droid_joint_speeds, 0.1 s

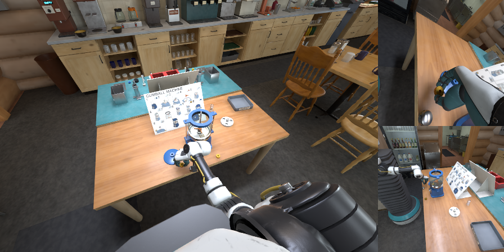R joints 8 3 82 33 -67 -59, 443 -165 49, 2 -1 -100, 61 79 1, 18, tips 14 31 124, 24 63 125, 6 64 125, -10 43 56, -22 42 50. Torso joints 458. Base. Head -25 48. Camera 62 -36 839, 61 -28 -74, -42 -91 0

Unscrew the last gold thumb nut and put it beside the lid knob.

[0.06, -0.01, -0.31, 0.06, 0.21, -0.16, 0.97, 0.000, 0.000, 0.000, 0.000, 0.000, 0.000, 0.000, 0.000, 0.000, 0.000, 0.000, 0.000, 0.000, 0.000, 0.000, 0.000, 0.000, 0.000, 0.00, 0.00, 0.00]
